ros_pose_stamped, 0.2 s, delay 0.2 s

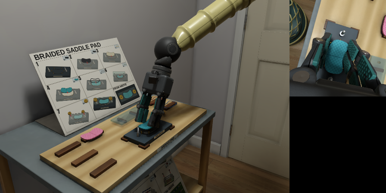R 567 -291 78, 11 45 -89, 97 -22 0, 37. Camera 262 397 460, 39 -84 -37, -91 -41 0
pose: {position: {x: 0.5668, y: -0.2905, z: 0.0778}, orientation: {x: -0.760, y: -0.606, z: -0.186, w: 0.146}}
gripper: {position: 0.0373}

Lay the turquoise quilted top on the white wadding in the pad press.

pose: {position: {x: 0.5668, y: -0.2909, z: 0.0660}, orientation: {x: -0.759, y: -0.606, z: -0.187, w: 0.145}}
gripper: {position: 0.0334}
